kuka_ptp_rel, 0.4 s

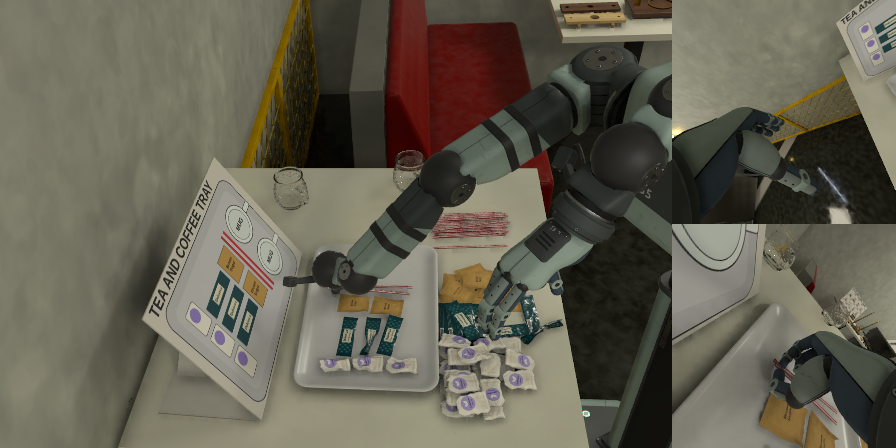R joints 77 2 -2 37 54 -50 86, 499 -395 9, 0 -8 -100, -60 -80 6, 0, tips 15 30 90, 17 45 91, 5 37 55, -8 36 48. L joints 163 21 48 114 52 -20 -3, 470 116 457, 0 0 -100, -100 0 0, 81, tips 13 10 103, 18 -89 104, 3 -89 105, -11 -90 102. Torso joints 840. Base. Camera 842 529 1065, -27 -70 -66, -91 42 -7

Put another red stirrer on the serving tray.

R: PTP_REL {A1 -1.10, A2 -0.23, A3 -0.81, A4 -1.30, A5 -0.67, A6 -0.81, A7 0.53}
